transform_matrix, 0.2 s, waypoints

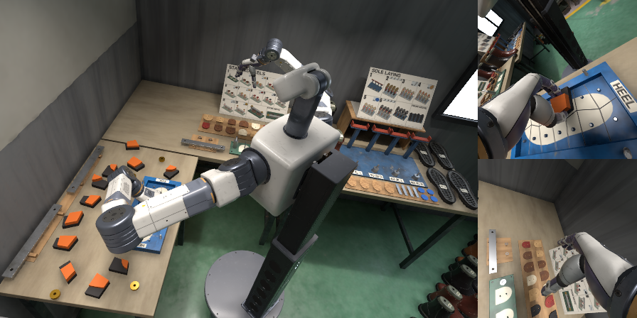R 538 -317 377, 0 0 -100, 100 0 0, 96, tips 15 -12 123, 21 106 124, 4 106 125, -13 107 122, -28 104 102. L 341 343 56, 1 -2 -100, 67 75 -1, 32, tips 16 -20 124, 24 -66 125, 6 -69 125, -10 -43 56, -22 -42 51. Camera -276 712 1066, 43 -59 -68, -70 -70 16
right matrix: 0.000 1.000 0.000 0.538 1.000 0.000 0.000 -0.317 0.000 0.000 -1.000 0.377; gripper: 0.096; thumb: 0.015 -0.012 0.123; index: 0.021 0.106 0.124; middle: 0.004 0.106 0.125; ring: -0.013 0.107 0.122; little: -0.028 0.104 0.102
left matrix: -0.745 0.667 0.010 0.341 0.667 0.745 -0.018 0.343 -0.019 -0.007 -1.000 0.056; gripper: 0.032; thumb: 0.016 -0.020 0.124; index: 0.024 -0.066 0.125; middle: 0.006 -0.069 0.125; ring: -0.010 -0.043 0.056; little: -0.022 -0.042 0.051

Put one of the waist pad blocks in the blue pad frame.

left matrix: -0.745 0.667 0.010 0.341 0.666 0.745 -0.018 0.343 -0.020 -0.007 -1.000 0.051; gripper: 0.017; thumb: 0.017 -0.038 0.120; index: 0.023 -0.057 0.123; middle: 0.006 -0.060 0.122
